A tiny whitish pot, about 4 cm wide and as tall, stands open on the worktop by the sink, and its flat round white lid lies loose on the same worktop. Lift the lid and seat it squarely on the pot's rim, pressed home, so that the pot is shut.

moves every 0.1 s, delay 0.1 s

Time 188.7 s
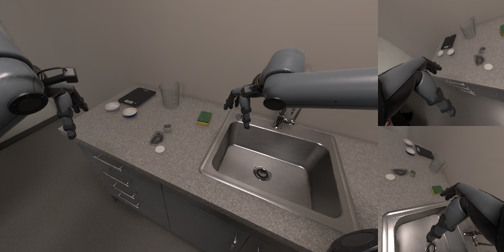C540 R542579365500600501469499595096t517487622i529606624m506607625r482607621e608514274 L424563337500600500531500405096t517513622i529394623m506393625r482393621e382566256

hold
Rm500498500
Rm500481499r501490501
Rm500456486r504458495
Ri500499500m500446464r505437468
Rm500460458r503450449
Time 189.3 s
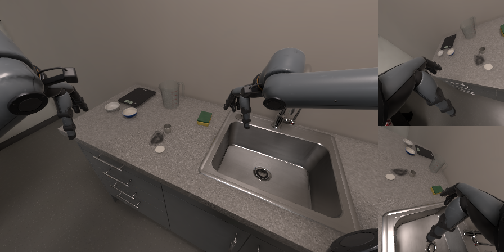C540 R542579365500600501469499595075t517487622i529605624m506553599r487550602e608514274 L424563337500600500531500405096t517513622i529394623m506393625r482393621e382566256

Rm500483470r501478455
hold
R500500500m500498494r500500492
Rm500499496
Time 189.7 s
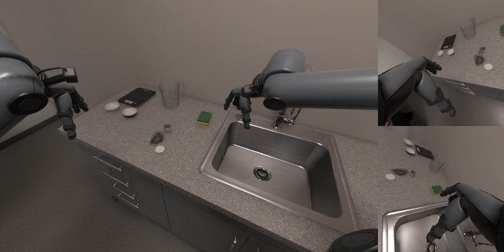C540 R542579365500600501469499595070t517487622i529605624m506544578r487540568e608514274 L424563337500600500531500405096t517513622i529394623m506393625r482393621e382566256

Rm500500497e502503501
Re505508502
Re506511503
R496502500t500504501i499491501e508517507
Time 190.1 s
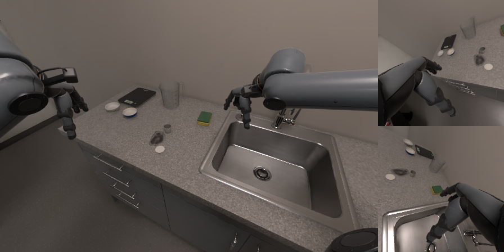C540 R542579365500600501469499595070t517487622i529605624m506544575r487540567e610517274 L424563337500600500531500405096t517513622i529394623m506393625r482393621e382566256

R486507502499500502500t500509502i499486502
R475513505498501505500t500510501i499485497e513561533
R465519508497501506500t500512500i499487491e504576544
R456523510497501506500t500511495i500493493e491572546
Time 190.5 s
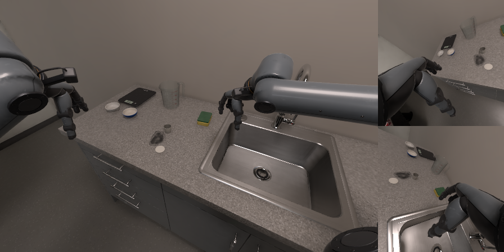C540 R532584367494600498470500595049t517499624i527586621m506544575r487540567e613541287 L424563337500600500531501405096t517513622i529394623m506393625r482393621e382566256

R450525509497501506500t500512488i500496493
R449524508497501507500t500510495i500497499m500500499
R449524508497501508500t500514501i499487496m500500497r500501498
R451525508496501508500t500499499i500500498m500500499r500501500
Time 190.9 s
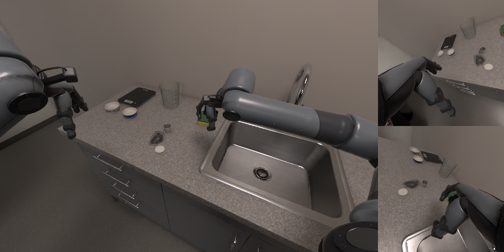C540 R507596372482598492472503596026t517516618i526575614m506544573r487540566e603563304 L424563337500600500531500405096t517513622i529394623m506393625r482393621e382566256

R452527509496501508500t500501499i500499500
R453527509497502508500t501511496i500491498m500500499r500500498
R453528509497502508500t500498496i500502500m500500501r500499501
R453529509497501508500t500503499i500497498m500500499r500500499
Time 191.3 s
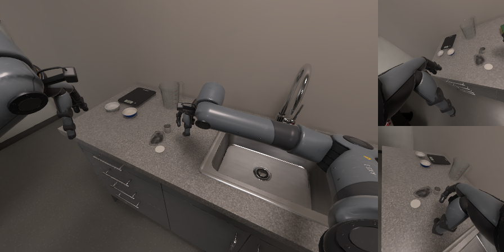C540 R488606375473595487473505596021t518520614i526572613m506544573r487540565e587576313 L424563337500600500531500405096t517513622i529394623m506393625r482393621e382566256

R455531509497501508500t500491497i501509500m500500502r500500502e467521509
R460534508498502508500r500500501
R470541506498502507500t500495498
R481544504498502506500
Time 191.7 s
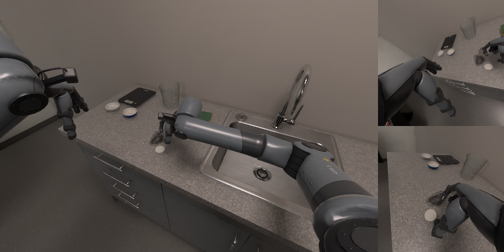C540 R469624378462591483474507596033t517512612i527581613m506544575r487540567e573586316 L424563337500600500531500405096t517513622i529394623m506393625r482393621e382566256

R492537502499501504500
R500525501
R503514501
hold
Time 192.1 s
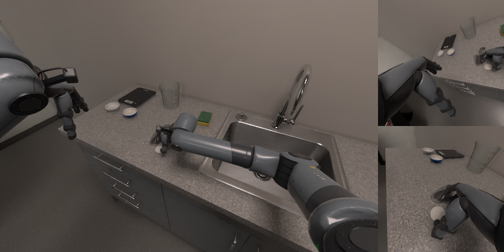C540 R468633379460590483474507596034t517512612i527581613m506544575r487540567e570591314 L424563337500600500531500405096t517513622i529394623m506393625r482393621e382566256

R501501500
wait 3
R500501500
R499502500
R497503499
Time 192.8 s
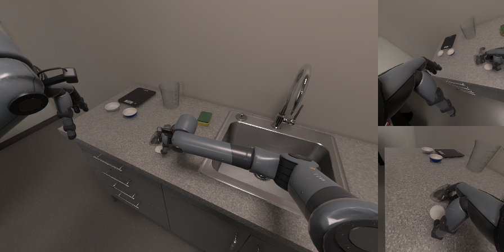C540 R468634379460590483474507596034t517512612i527581613m506544575r487540567e570591313 L424563337500600500531500405096t517513622i529394623m506393625r482393621e382566256

R497503499
R498503499500500501500
R499505499
R500506500
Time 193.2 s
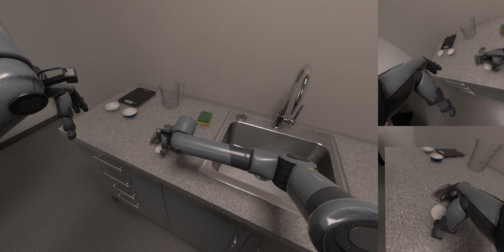C540 R467635379459590483474507596034t517512612i527581613m506544575r487540567e570592313 L424563337500600500531500405096t517513622i529394623m506393625r482393621e382566256

R500506500
R500505500
R500505499
R500500500
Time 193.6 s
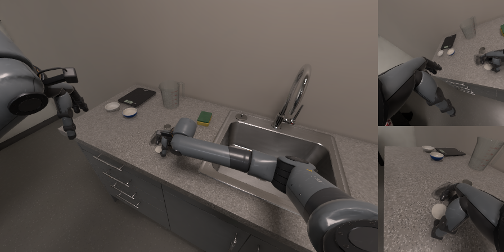C540 R467637379459590483474506596034t517512612i527581613m506544575r487540567e569593313 L424563337500600500531500405096t517513622i529394623m506393625r482393621e382566256

hold
R500500500
hold
hold
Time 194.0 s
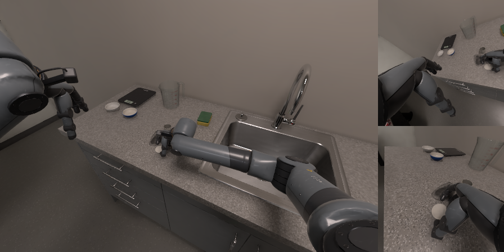C540 R467637379459590483474507596034t517512612i527581613m506544575r487540567e569593313 L424563337500600500531500405096t517513622i529394623m506393625r482393621e382566256

hold
Rt500503496i500497496
R500501500t500505496i500495496
Ri500495497
Rt500504499i500496499
R500500500t500505500i500495500
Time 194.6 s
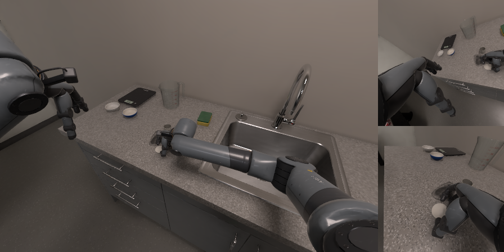C540 R467637379459590483474507596026t518517608i527576609m506544575r487540567e569593313 L424563337500600500531500405096t517513622i529394623m506393625r482393621e382566256

Rt500505500i500495500
Ri500495500
Rt500499499i500499499
Rt500502499i500496499m500500498r500500498
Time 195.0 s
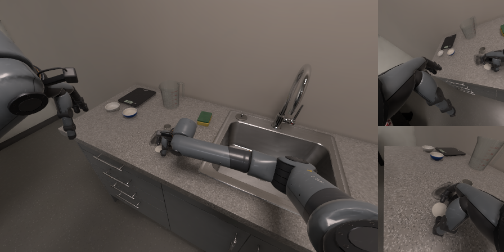C540 R467637379459590483474507596022t517519608i526572609m506544575r487540567e569593313 L424563337500600500531500405096t517513622i529394623m506393625r482393621e382566256

Rt501505499i500495498m500500497r500500497
Rt501506499i500495498m500500497r500500497
Rt501507498i500493498m500500497r500500497
Rm500500497r500500497
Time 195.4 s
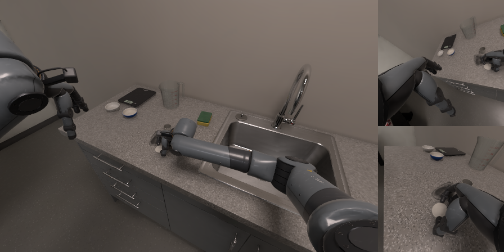C540 R467637379459590483474507596022t517519608i526572609m506544571r487540563e569593313 L424563337500600500531500405096t517513622i529394623m506393625r482393621e382566256

R500497500t501506498i500494498m500500497r500500497
R500493500t501504499i500496499m500500497r500500497
R500491500t501503499m500500497r500501498
R501490501499501500500
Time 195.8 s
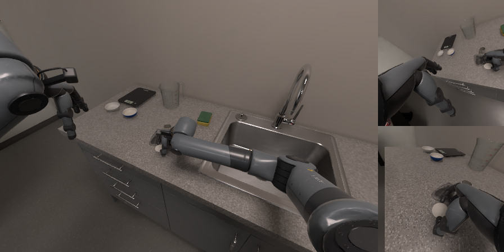C540 R467635379459590483474507596022t517519608i526573609m506544568r487541560e570592313 L424563337500600500531500405096t517513622i529394623m506393625r482393621e382566256

R501488502499503500500r500501500
R501485502500505500500
R502482503500508500500
R503480506500511499500
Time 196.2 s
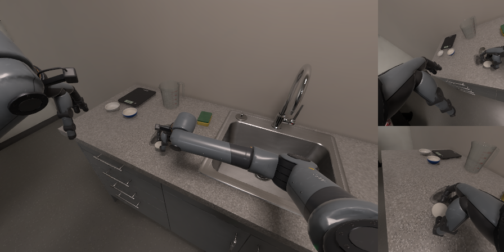C540 R468629380458590486482507598022t517519608i526573609m506544567r487541559e570591314 L424563337500600500531500405096t517513622i529394623m506393625r482393621e382566256

R505482511500514499500
R507485516500516500500
R509492520500517500500
R510497522500517500500
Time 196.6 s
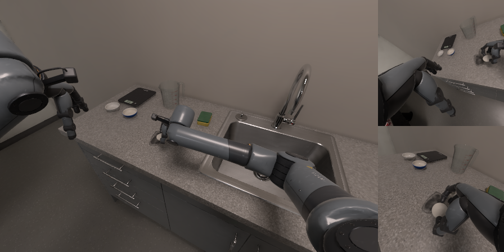C540 R471622387456590495505508600022t517519608i526573609m506544567r487541559e567591315 L424563337500600500531500405096t517513622i529394623m506393625r482393621e382566256

R510500523500517499500
R510502523501517499500e489498504
R510503522501517500500
R510504521500516500500m500500499r500501499
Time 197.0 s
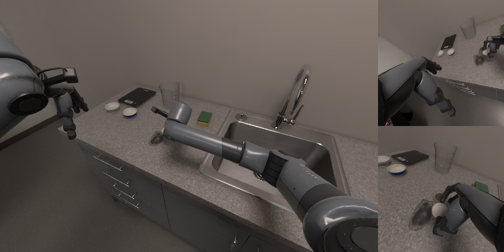C540 R475623397456590507530508595022t517519608i526573609m506544567r487541560e562591316 L424563337500600500531500405096t517513622i529394623m506393625r482393621e382566256

R508504519500515499500
R507505516500513499500m500500501r500500501
R506506512500510500500m500500501r500499501
R505504510501507500500
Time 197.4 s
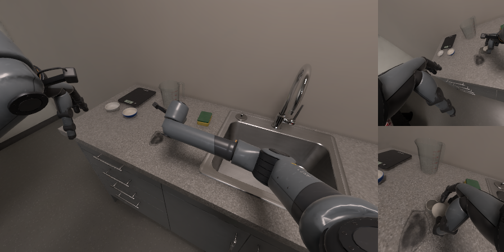C540 R479625404459590514548508587022t517519608i526573609m506544567r487542560e557591317 L424563337500600500531500405096t517513622i529394623m506393625r482393621e382566256

R503503507
R502502505
hold
hold
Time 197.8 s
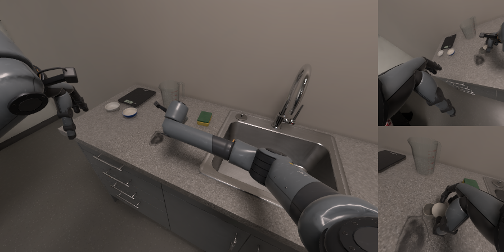C540 R479626407459590516550508586022t517519608i526573609m506544567r487541560e555590317 L424563337500600500531500405096t517513622i529394623m506393625r482393621e382566256

hold
R501500500
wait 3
R499500500
R497500501
R496499502
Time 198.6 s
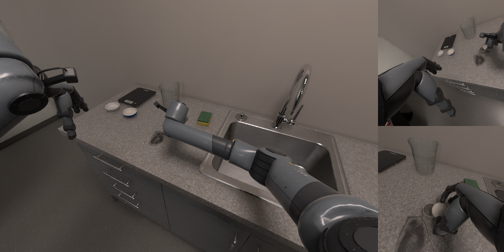C540 R479626407459590516550507586022t517519608i526573609m506544567r487541560e555590318 L424563337500600500531500405096t517513622i529394623m506393625r482393621e382566256

R496500502
R495500502
R495500502
R496500501
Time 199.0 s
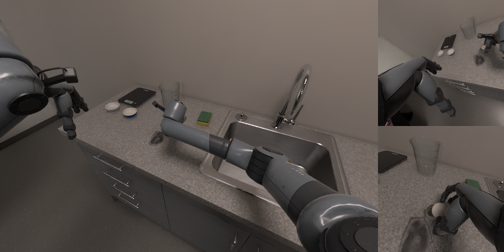C540 R477626408459590516550508586022t517519608i526573609m506544567r487541560e552590318 L424563337500600500531500405096t517513622i529394623m506393625r482393621e382566256

R496500501
R496500502
R496500502
R496500502
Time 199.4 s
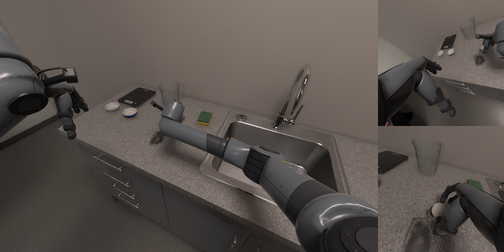C540 R475626409459590516550508586022t517519608i526573609m506544567r487541560e550589318 L424563337500600500531500405096t517513622i529394623m506393625r482393621e382566256

R495500502
R496501502
R497501501
R498501501
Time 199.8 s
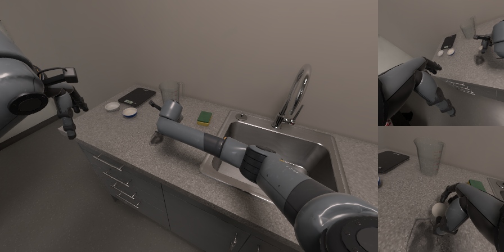C540 R474627410459590516550508586022t517519608i526573609m506544567r487541560e548589319 L424563337500600500531500405096t517513622i529394623m506393625r482393621e382566256

hold
R499501500
R499502500
R499503500
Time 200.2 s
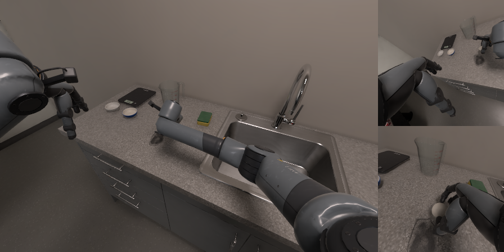C540 R473627410459590516550508586022t517519608i526573609m506544567r487541560e547589319 L424563337500600500531500405096t517513622i529394623m506393625r482393621e382566256

R500504500
R501505499
R501506500
R500507500i499495498
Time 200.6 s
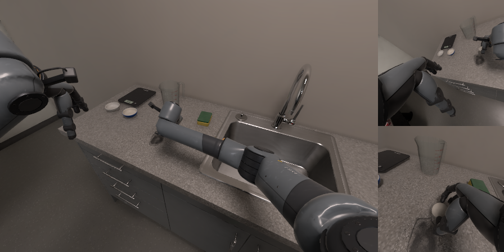C540 R473629410459590516550507586022t518519608i526573609m506544567r487541560e547589319 L424563337500600500531500405096t517513622i529394623m506393625r482393621e382566256

R500509500t501504500i500494498m500500499r500501499
R501511500t501505500m500501498r500501498
R501512500t501506499i500493498r500501498
R500501501500500500500t500507499i499492498m500501498r500500498
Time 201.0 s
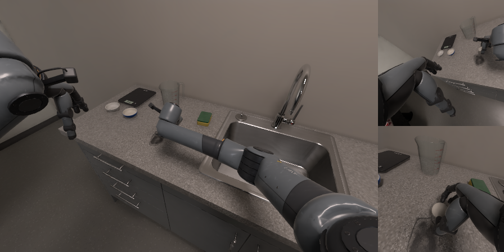C540 R473629411459589517550507586023t518519608i526573608m506545565r487542558e547590319 L424563337500600501531501405096t517513622i529394623m506393625r482393621e382566257

R500501501499500500500
R500502501r500500499
Rm500500499
hold
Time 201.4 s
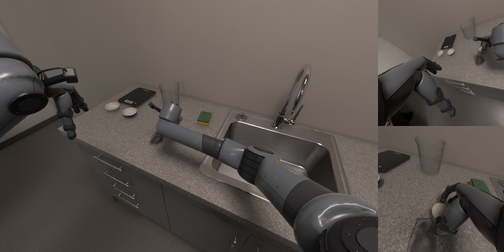C540 R473629410459590516550507586023t517519608i526572609m506545564r486542557e547590318 L424563337500600500531500405096t517513622i529394623m506393625r482393621e382566256

hold
R501501500
R501500500499501499500t501503499i500497499
Rt500499500i500501500
R500499500500500500500
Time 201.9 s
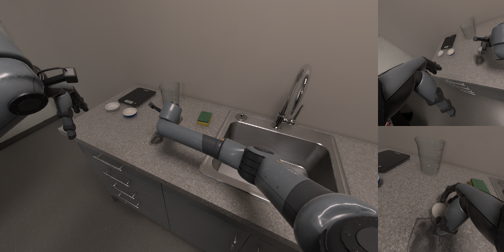C540 R473629410459590516551508586023t517519608i526572609m506545563r486542557e547589318 L424563337500600500531500405096t517513622i529394623m506393625r482393621e382566256

R500497499t500498500i500502500
R501493499t500496500i500504500m500500502r500499502
R501485499t500491506i501509506m500499505r500499505
R502477496t500492508i501510508m500500506r500499505
